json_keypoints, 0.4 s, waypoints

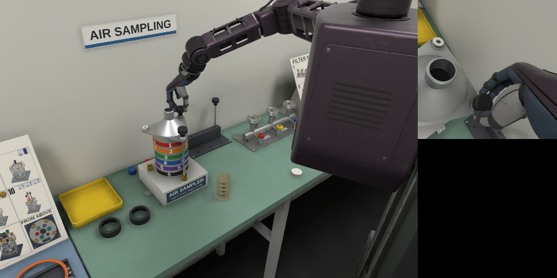R 539 -269 1029, -18 1 -98, 98 -6 -18, 22, tips 12 21 104, 20 56 105, 5 56 105, -8 34 49, -18 34 44. Base. Camera 47 478 1487, 39 -75 -54, -88 -47 1
{"arm": {"points": [561.2, -269.8, 1146.9, 518.7, -267.3, 1032.7, 560.2, -269.9, 1025.0], "thumb": [12.2, 21.1, 104.5], "index": [20.2, 56.1, 105.3], "middle": [4.8, 56.0, 105.3], "ring": [-8.1, 33.8, 49.1], "little": [-18.0, 34.3, 43.7]}, "base": [0.0, 0.0, 0.000]}

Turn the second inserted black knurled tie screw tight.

{"arm": {"points": [549.8, -287.7, 1146.0, 532.8, -257.4, 1030.3, 545.8, -281.7, 1025.4], "thumb": [12.9, 25.9, 103.5], "index": [19.2, 53.1, 104.3], "middle": [4.8, 53.9, 104.3], "ring": [-8.1, 35.5, 49.1], "little": [-18.1, 34.5, 44.4]}}
